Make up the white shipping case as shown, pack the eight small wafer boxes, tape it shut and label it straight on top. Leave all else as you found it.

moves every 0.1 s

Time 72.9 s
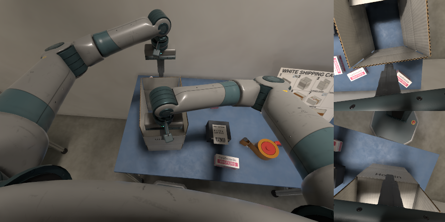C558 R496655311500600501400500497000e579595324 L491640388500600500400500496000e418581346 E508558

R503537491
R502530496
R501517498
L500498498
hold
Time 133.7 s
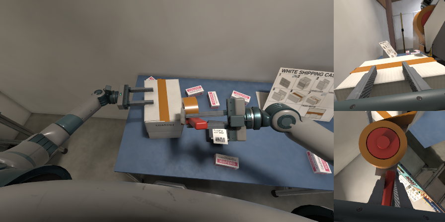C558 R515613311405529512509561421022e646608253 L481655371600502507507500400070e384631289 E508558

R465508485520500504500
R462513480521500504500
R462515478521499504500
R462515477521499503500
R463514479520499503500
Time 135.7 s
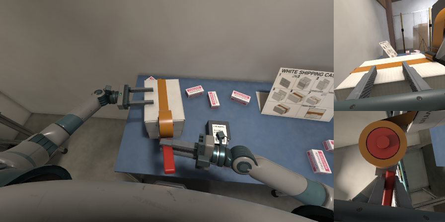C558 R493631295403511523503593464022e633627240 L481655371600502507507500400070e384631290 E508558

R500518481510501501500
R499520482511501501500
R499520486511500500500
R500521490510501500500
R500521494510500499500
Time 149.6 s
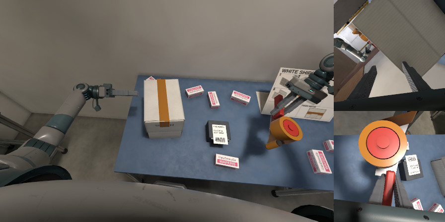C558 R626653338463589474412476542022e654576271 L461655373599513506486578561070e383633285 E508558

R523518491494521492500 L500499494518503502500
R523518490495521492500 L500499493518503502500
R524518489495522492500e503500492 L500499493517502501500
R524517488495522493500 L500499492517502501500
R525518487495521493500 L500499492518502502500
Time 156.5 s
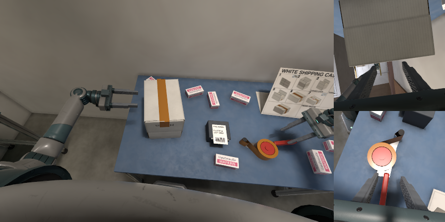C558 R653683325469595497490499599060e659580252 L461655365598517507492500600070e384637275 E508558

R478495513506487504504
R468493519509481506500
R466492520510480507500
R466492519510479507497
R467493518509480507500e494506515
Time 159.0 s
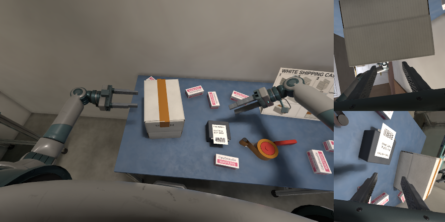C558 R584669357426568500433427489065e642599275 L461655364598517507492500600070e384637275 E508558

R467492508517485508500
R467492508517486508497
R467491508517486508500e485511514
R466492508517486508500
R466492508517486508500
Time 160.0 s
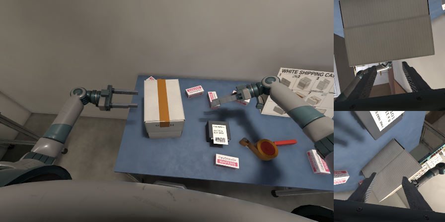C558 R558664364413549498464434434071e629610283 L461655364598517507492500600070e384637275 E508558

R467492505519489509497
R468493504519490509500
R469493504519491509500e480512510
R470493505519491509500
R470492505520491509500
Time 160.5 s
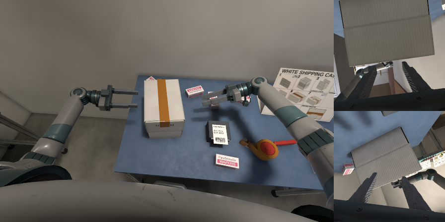C558 R545661366408539496483451415068e621616287 L461655364598517507492500600070e384637275 E508558

R469491505520491509500
R470492504520492509505
R470492503520493510500
R471492502520493510496
R471491501520494510500
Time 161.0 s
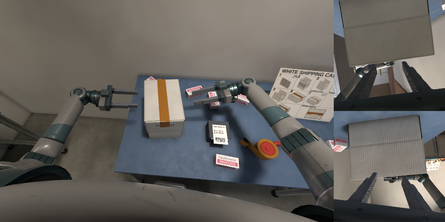C558 R531658369404526494500479402069e612621290 L461655364598517507492500600070e384637275 E508558

R472490501520494510500
R474491500519494510500
R481493500513496507500
R490496500507498504500
R497498499503500501504
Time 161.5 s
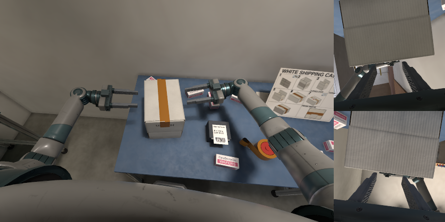C558 R523655369402517492508500400069e604625292 L461655364598517507492500600070e385637275 E508558

R501498499501500500500
R501499498500500500497
hold
R500499499
hold
hold
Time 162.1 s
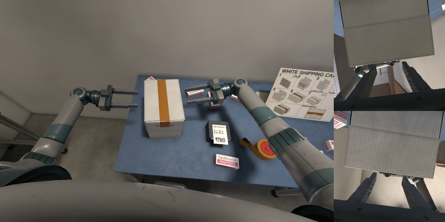C558 R523655369402517492508500400070e603625292 L461655364598517507492500600070e384637275 E508558

hold
hold
R502499498e502497503
hold
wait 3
R500501499 L500501499
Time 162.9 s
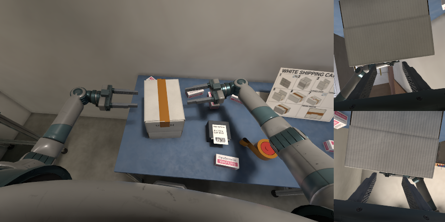C558 R523655369402517492508500400070e604624292 L461655364598517507492500600070e384637275 E508558

R500506499e498506502 L500506499e501506503
R500514499e498515502 L501514499e501515503
R501523498e498523502 L501523499e501523503
R501530499e496527502 L501530499e503528502
R501531499e496528503 L500531499e503528502
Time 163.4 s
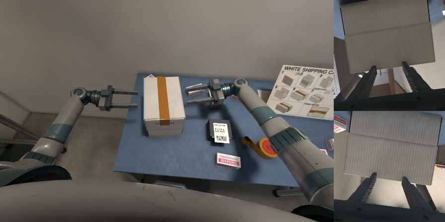C558 R524656369402517492508500400070e604624292 L461656365598517507492500600070e384637275 E508558

R500531499e496528503 L500531498e503529502
R500529498e497527502 L500529499e502528502
R500526498e498526502 L500526499e501527502
R500525499e498526502 L501525499e501526503
R501524499e499526502 L501524499e501526502
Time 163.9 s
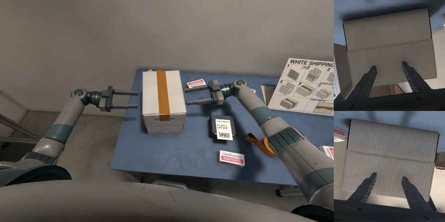C558 R523657369402517492508500400070e603624292 L461657364598517507492500600070e385637275 E508558

R501524499e499526502 L501524499e501527502
R501521499e501525502 L500521499e499526502
R501515499e501520502 L500514499e499520502
hold
R500501499
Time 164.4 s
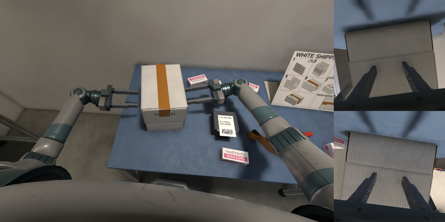C558 R524655369402517492508500400070e604624292 L461655364598517507492500600070e384637275 E508558

hold
hold
hold
R491500500 L512501501
R483500501500499500500 L522502503501499500500
R481499500 L524502503
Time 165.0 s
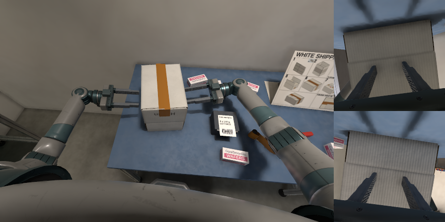C558 R521655370402517492508500400070e603624293 L464655365598517508492500600070e386638276 E508558

R487499500 L517501501
R491499499 L510500500
R494499499 L507499499
R495499498 L506499499
hold
hold
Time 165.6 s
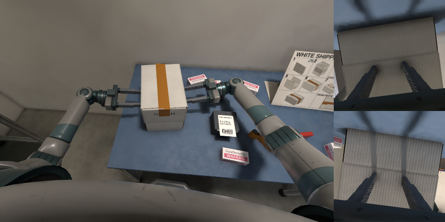C558 R518655370402517492508500400070e601625294 L468656366598517508491500600070e388639276 E508558

R494492498 L506492498
R494485498 L506484498
R494476498 L506476498
R494473498 L506473498
R494478498 L506479498
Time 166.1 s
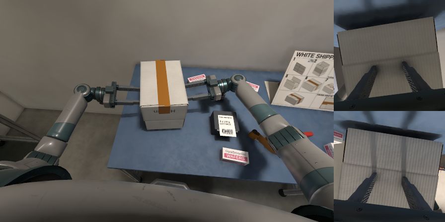C558 R518648370402517492508500400070e603624293 L468649366598518509491500600070e386638276 E508558

hold
R494494498
L506497499
hold
hold
hold
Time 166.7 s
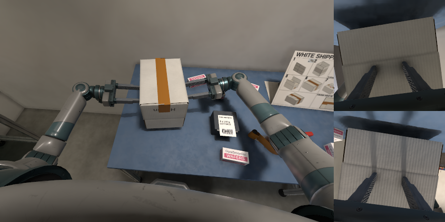C558 R518647370402517492508500400070e604623293 L468647366598517509491500600070e385637276 E508558

R494490498498500500500 L506491498497500500500
R494483498494500499500e504492506 L506483498494500499500
R495477498490500499500 L506476499489500499500
R495476498486500499500 L506476499485500498500
R495478498482500499500 L506477499481500498500
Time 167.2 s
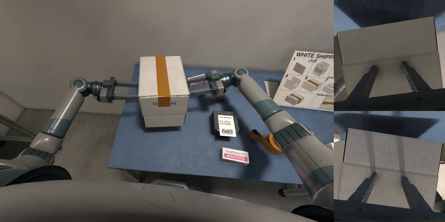C558 R518640370402517490508487401070e607620295 L468640366598517506491512599070e383635278 E508558

R494479498478500499500 L506479499478500497500
R494484497477500499500 L506484499476500497500
R494489497476500500500 L506489499476500496500
R494492497476501500500 L506493498476500496500e499495510
R494494498475501500500 L506495498476499496500
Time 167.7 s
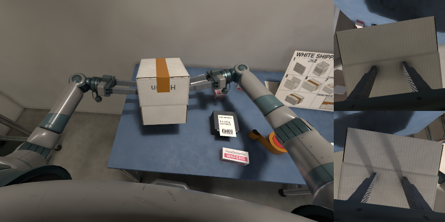C558 R518635370402514485507455411070e607617298 L468635366599513501493545589070e381632282 E508558

R494494498475501500500e495495509 L506495498475499496500
R494495498475501500500 L506496498475499496500
R494496497476501500500 L506496498476498496500
R494496497476502500500 L506497498476498496500
R494498497476502500500 L506498497476498496500
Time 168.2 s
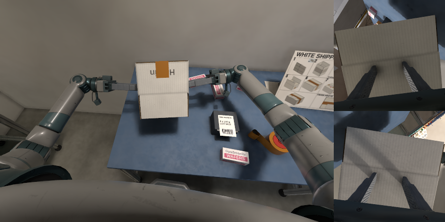C558 R518634370402508483505427432070e606616299 L468634366600508500494573568070e380631283 E508558

R494498497475502500500 L506499498475498496500
R494500497475502500500 L507500498475497496500
R494500497475503500500e498500500 L507500498475497496500
R494500497476503500500 L507500498476497496500
R493499497476503500500 L506500498476497497500
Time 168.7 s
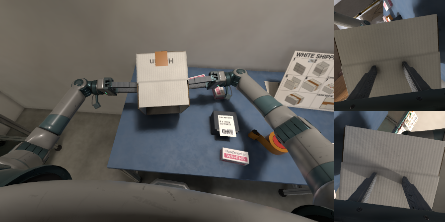C558 R518635370401503486503408461070e607616299 L469635366600502503497592539070e379631281 E508558

R493500497476503499500 L507500498476497497500
R493499498476504499500 L507500497476497497500e495498498
R494499498475504499500 L507500498475496497500
R494500497475504499500 L506500498475496497500
R494500497475503498500e500506495 L506500498475496498500
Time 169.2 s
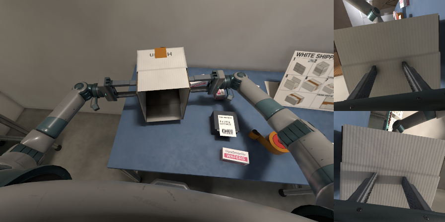C558 R518635370400500492500400496070e609617296 L469635366600500508500600504070e376630279 E508558

R494501497476503498500 L505500499476496498500
R494501497476503498500 L505501499476496498500
R495502497476504497500 L505502498476496498500
R495502497476504497500 L505502498476496499500
R495502497476504497500 L505501498475496499500
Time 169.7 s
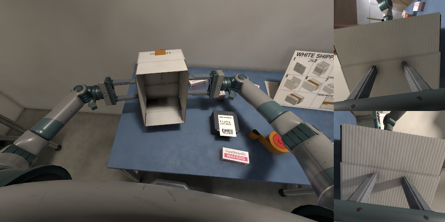C558 R518636370400502497497405530070e612618293 L469636366599501514503595470070e372627277 E508558

R495502497476504497500 L505501498475496500500
R494502498476503496500e503499498 L505501499475496500500
R494502498476503496500 L505501499476497500500e489486506
R494502498476503496500 L505502499476497500500
R494504498476503496500 L506504498475497500500
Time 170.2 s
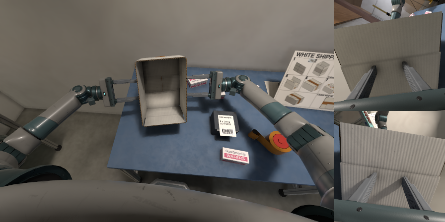C558 R518637370400507500495421561070e615617292 L468638366598507517505579439070e367622278 E508558

R495505498476502496500 L506505498475497500500
R494507498476501496500 L505506498475498500500
R494508498476501496500 L505507499475498500500
R494511498476501496500 L504510499475499500500
R495512498476501496500 L505512499475499500500
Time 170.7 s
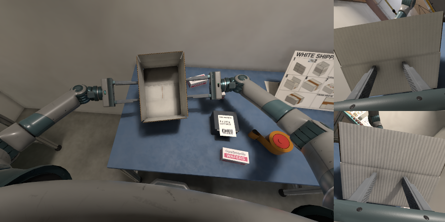C558 R518641370401513499493447585070e617613294 L468641366598513516507553415070e363617280 E508558

R495514498476501496500e491499509 L505514499476499499500
R495515498476500496500 L506516498475499499500
R494516497476500496500 L505516499475499499500
R494515497476500497500 L505515499476499499500e504496515
R493516497478500497500 L504517499478500499500
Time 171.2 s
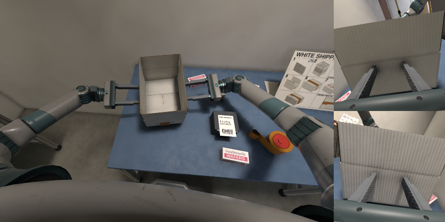C558 R518648370402517495492476597070e614612297 L468648366598516513509524403070e364615284 E508558

R494517497480500498500 L504517500480500499500
R494518497484500498500 L505518499484500499500
R494517497488500499500e481509505 L506517498488500499500
R494515497493499499500 L506514498493499500500
R494513497e482512501 L506512498496499500500
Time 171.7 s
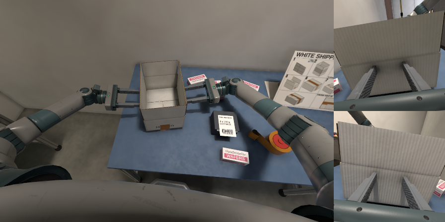C558 R518655370402518492491499600070e609614299 L468655365598517509509502400070e366615287 E508558

R494508497
R494504497499500500500
R494500497
hold
hold
hold
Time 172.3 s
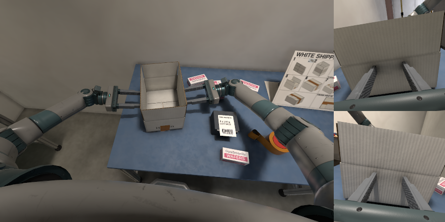C558 R518658370402518492491500600070e607616299 L468657365598518509509500400070e367616287 E508558

R494502497 L506503499
R494506497 L506507500
R494508497 L506509500
R494506497 L506507500
R494503497 L506504500
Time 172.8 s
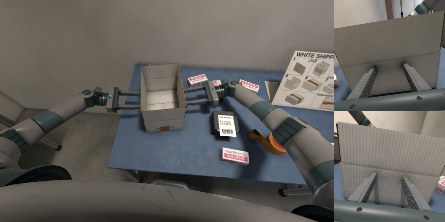C558 R518660370402518492492500600070e606617299 L468660366598517508509500400070e368618288 E508558

R494501497
hold
hold
hold
R498500498 L501502499
R504498499 L495500498
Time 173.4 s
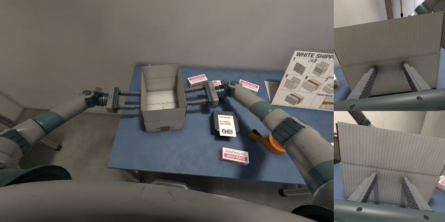C558 R518660370402518492492500600070e605617299 L468660366598516508509500400070e369618288 E508558

R515489500 L483492497
R526480501 L473481497
R525480501 L476481497
L487487497
hold
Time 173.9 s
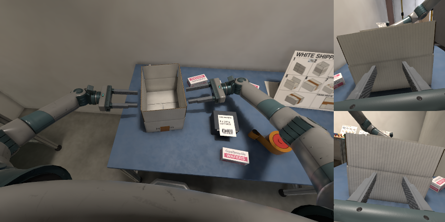C558 R525655371402518491491500600070e610615298 L461656365598518509509500400070e363614285 E508558

hold
hold
hold
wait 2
L502498499
hold
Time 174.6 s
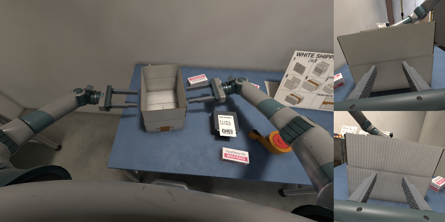C558 R525655371402518491491500600070e610614298 L461655365598517509509500400070e363614285 E508558

hold
L501499498
hold
hold
hold
E493499
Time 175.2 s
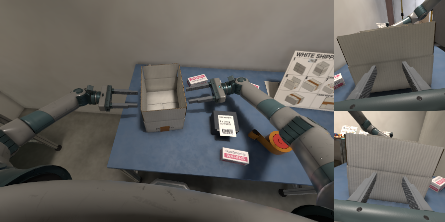C558 R525655371402518491491500600070e610614298 L461655365598517509509500400070e363614285 E508558

E471495
E438489
E404483
E376478
E362476
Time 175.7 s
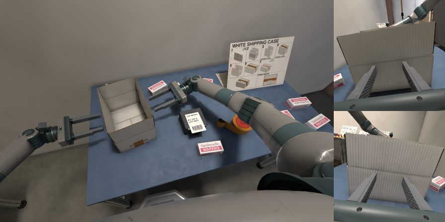C555 R479656371410518459459500591070e583615330 L420656344590517541542500409070e354615236 E489555

E362476
E377478
E405483
L501499500 E442489
hold
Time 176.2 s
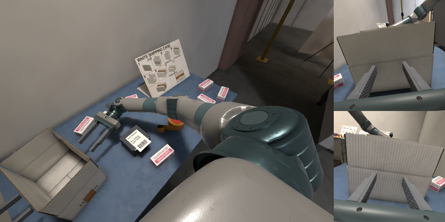C548 R404658334449518416414500552070e512617359 L371658278550517585586500449070e377617152 E454548

hold
hold
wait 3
E502500
E518501
E546502
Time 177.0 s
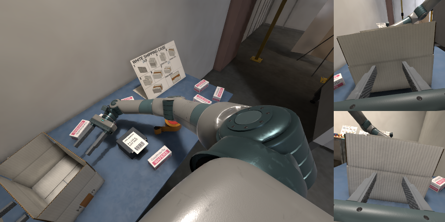C548 R402658332451518415413500550070e510618360 L370658276549517586587500451070e379617150 E453548

E581504
E611505
E628505
E628505
E612505
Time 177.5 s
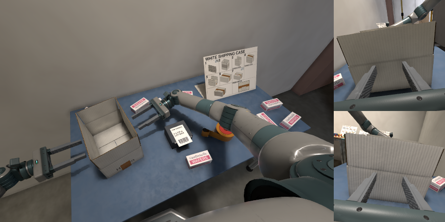C549 R458658365418518446445500584070e567617341 L404658329582517554555500417070e355616213 E480549

E581504
hold
hold
hold
hold
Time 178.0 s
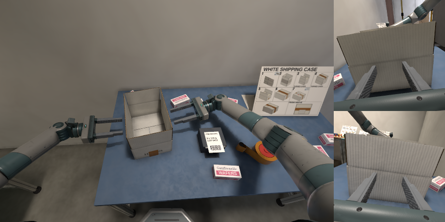C550 R506658371404518478477500597070e600617311 L443658356596517523523500403070e357616264 E500550

hold
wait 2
R507496501505496498503 L492494503505505503503
R513493503510492496506 L483490507510510507506
R517490506513489494500 L476486512514514509500
R518490507514488494509 L475486513516515510500
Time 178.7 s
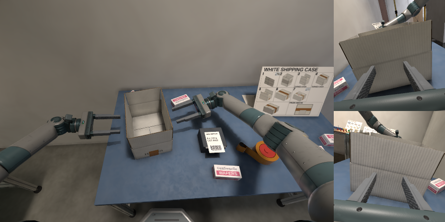C550 R509656372406523473471493595070e600613314 L439656359596521516514510402076e357614269 E500550

R518490508514488493500 L477486513516514510500
R518490508514488493503 L479486513516514510505
R518490508514488493500 L482486514515514510500
R517490508514488493503 L484487515515515510503
R516491508514488493500 L487488516515515511500
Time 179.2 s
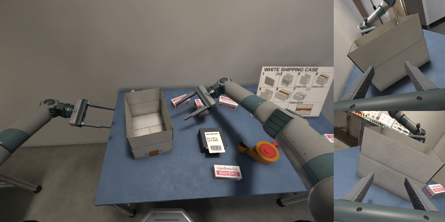C550 R516653376415538464454478586085e598604321 L430650365595532502491532406084e359608280 E500550

R515492508514488493500 L489490517515514511503
R514494508514488494500e489476517 L494490518515514511500
R513493509514488494505 L497491519516514510503
R512494510514488493500 L499492521516515510500
R511494511514488493503 L500493523516515510503
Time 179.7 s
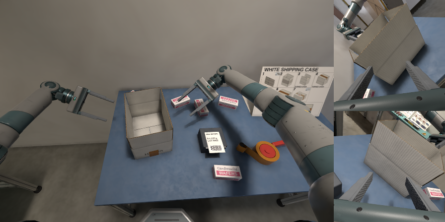C550 R522650380426553459438467571090e595595327 L427647372588546492467549419090e364603293 E500550

R509496511515488493500 L500492526516515511500e522480540
R507496512515488493503 L500492527515514511503
R506496512515488493500 L500492528515514511500
R506496513514488493503 L500492528515514510503
R505497513514488493500 L501493529516514510500
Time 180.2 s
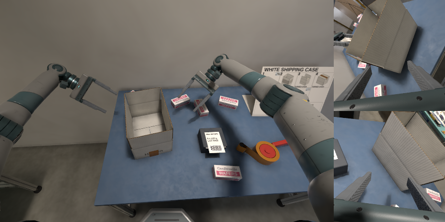C550 R525649385439568461424461552099e591587332 L426644384578561486444558441099e373595308 E500550

R504498513514488493503 L501493530516514510500
R503497513514489494500 L501494530516514511500
R503498513514489494503 L501494529516514511506
R503498514514488493500 L501495529516514511500
R502498515514488493503 L501497528515514511500
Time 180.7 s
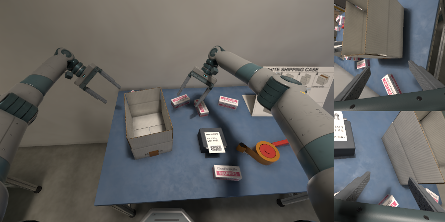C550 R526649391452581466413461530105e587581334 L426642397566574486426559468105e383586320 E500550

R502497516515488493500 L501498527515514510500
R502498516515488493503 L502499526516514510505
R502498516515488493500 L503500525516514511500
R501498517514488494503 L504500524517514511503
R500498518514489494500 L506501523516515511500
